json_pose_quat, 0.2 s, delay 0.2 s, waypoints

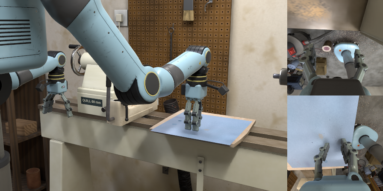R 532 -347 950, 0 1 -100, -100 0 0, 36. L 502 241 910, 0 0 -100, 0 -100 0, 104. Camera -486 -761 1297, 84 50 -22, 51 -86 0
{"right": {"position": [0.532, -0.347, 0.950], "rotation": [0.002, -0.707, 0.707, 0.005], "gripper": 0.036}, "left": {"position": [0.502, 0.241, 0.910], "rotation": [0.000, -1.000, 0.000, 0.000], "gripper": 0.104}}

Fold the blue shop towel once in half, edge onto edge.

{"right": {"position": [0.564, -0.343, 0.952], "rotation": [0.001, -0.710, 0.705, 0.005], "gripper": 0.050}}
